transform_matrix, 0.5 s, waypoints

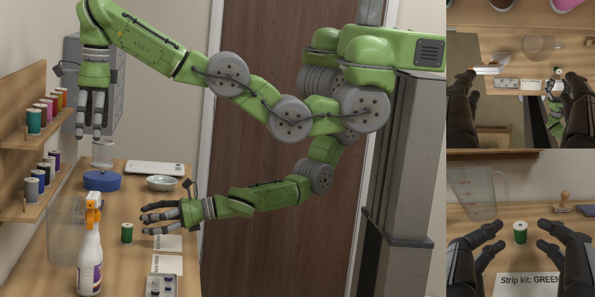R 550 -1 69, 97 0 -26, 0 -100 0, 50, tips 18 -33 147, 18 33 147, -18 33 147, -18 -33 146. L 681 198 345, 0 0 -100, 0 -100 0, 126, tips 18 74 147, 18 -74 147, -18 -74 147, -18 74 147. Camera 513 1652 645, -9 -97 -22, -99 7 9
right matrix: 0.256 -0.002 0.967 0.550 0.000 -1.000 -0.003 -0.001 0.967 0.001 -0.256 0.069; gripper: 0.050; thumb: 0.018 -0.033 0.147; index: 0.018 0.033 0.147; middle: -0.018 0.033 0.147; ring: -0.018 -0.033 0.146
left matrix: 1.000 0.000 -0.002 0.681 0.000 -1.000 0.000 0.198 -0.002 0.000 -1.000 0.345; gripper: 0.126; thumb: 0.018 0.074 0.147; index: 0.018 -0.074 0.147; middle: -0.018 -0.074 0.147; ring: -0.018 0.074 0.147

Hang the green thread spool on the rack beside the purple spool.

right matrix: 0.259 -0.001 0.966 0.565 0.001 -1.000 -0.001 -0.001 0.966 0.001 -0.259 0.043
left matrix: 1.000 0.001 -0.001 0.681 0.001 -1.000 0.000 0.198 -0.001 0.000 -1.000 0.345
